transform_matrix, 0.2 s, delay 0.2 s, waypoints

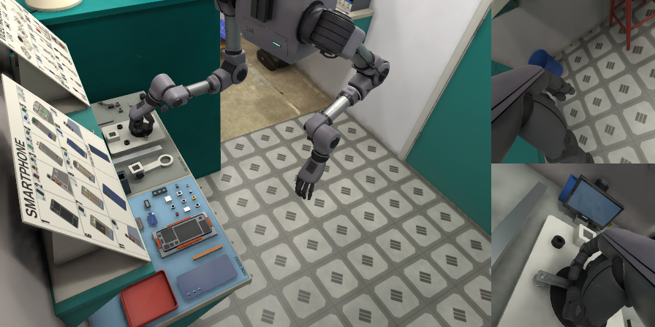R 434 -304 885, 6 1 -100, 89 -46 5, 2, tips 15 34 108, 22 56 109, 5 45 62, -12 43 56, -28 40 51. L 82 305 826, -33 10 -94, -94 8 34, 96, tips 15 12 123, 26 -105 124, 5 -106 125, -16 -106 122, -40 -102 103. Base. Camera 900 721 1857, -50 -46 -73, -72 69 5
right matrix: 0.459 0.887 0.057 0.434 0.888 -0.460 0.010 -0.304 0.035 0.046 -0.998 0.885; gripper: 0.002; thumb: 0.015 0.034 0.108; index: 0.022 0.056 0.109; middle: 0.005 0.045 0.062; ring: -0.012 0.043 0.056; little: -0.028 0.040 0.051
left matrix: -0.105 -0.937 -0.332 0.082 -0.992 0.075 0.102 0.305 -0.070 0.340 -0.938 0.826; gripper: 0.096; thumb: 0.015 0.012 0.123; index: 0.026 -0.105 0.124; middle: 0.005 -0.106 0.125; ring: -0.016 -0.106 0.122; little: -0.040 -0.102 0.103
base: 0.000 0.000 0.000

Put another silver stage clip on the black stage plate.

right matrix: 0.466 0.883 0.057 0.434 0.884 -0.468 0.010 -0.303 0.035 0.046 -0.998 0.879; gripper: 0.000; thumb: 0.016 0.041 0.104; index: 0.021 0.049 0.105; ring: -0.012 0.043 0.055; little: -0.027 0.039 0.052
left matrix: -0.105 -0.937 -0.332 0.082 -0.992 0.075 0.102 0.305 -0.070 0.340 -0.938 0.825
